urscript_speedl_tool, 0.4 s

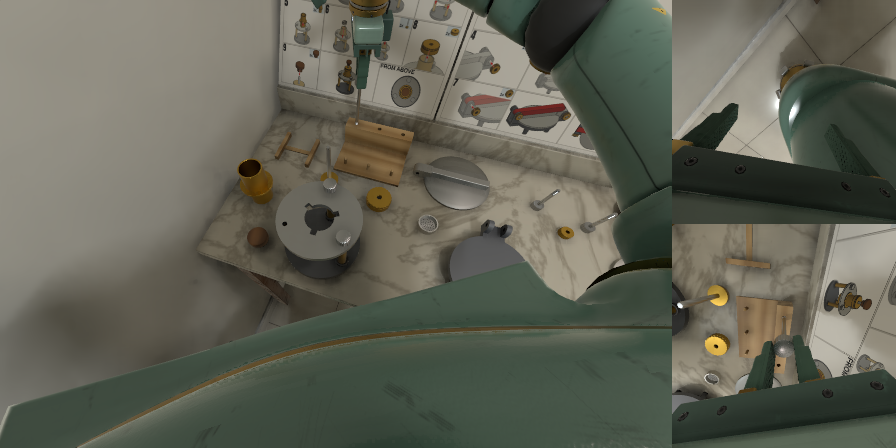R 53 346 514, 0 100 0, -2 0 100, 24. L -240 881 -73, 0 100 0, 97 0 26, 110. Base. Head -15 64. Camera 1350, 0 90 44, 100 0 0

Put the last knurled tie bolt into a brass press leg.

speedl(in_tool([0.014, -0.032, -0.169, 0.00, 0.00, 0.00]), a=5) # right
rq_move(218) # right
speedl(in_tool([0.000, 0.000, 0.000, 0.00, 0.00, 0.00]), a=5) # left
rq_move(0) # left
set_base([0.000, 0.000, 0.000])
set_head([0.00, 0.00])
